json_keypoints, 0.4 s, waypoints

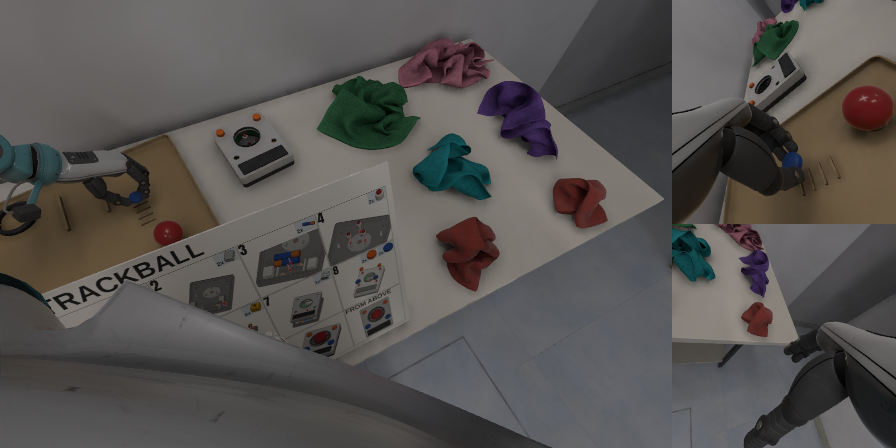R 391 -410 189, 0 0 -100, 100 0 0, 96, tips 15 -12 123, 21 106 124, 4 106 125. L 324 521 58, 5 -1 -100, -90 44 -5, 18, tips 15 -29 124, 24 -61 125, 6 -62 126. Base. Head 20 60. Camera 122 23 570, 47 17 -87, 34 -94 0
{"right": {"points": [391.2, -410.0, 309.4, 333.3, -410.0, 189.4, 449.3, -410.1, 189.5], "thumb": [15.0, -11.9, 123.1], "index": [21.2, 105.6, 124.3], "middle": [4.0, 106.2, 125.3]}, "left": {"points": [318.5, 522.5, 177.5, 307.3, 529.5, 56.7, 341.1, 512.8, 58.5], "thumb": [15.4, -29.2, 124.4], "index": [24.2, -61.4, 125.4], "middle": [6.5, -62.3, 125.8]}, "base": [0.0, 0.0, 0.000], "head": [0.349, 1.049]}

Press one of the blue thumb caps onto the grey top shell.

{"right": {"points": [391.6, -409.9, 308.7, 333.6, -410.0, 188.7, 449.6, -410.0, 188.7]}, "left": {"points": [401.8, 462.6, 184.7, 396.6, 466.6, 64.4, 415.9, 455.2, 65.3], "thumb": [15.4, -40.2, 121.9], "index": [22.9, -58.7, 124.5], "middle": [6.2, -56.0, 123.4]}, "base": [-0.2, 0.1, 0.000], "head": [0.348, 1.051]}
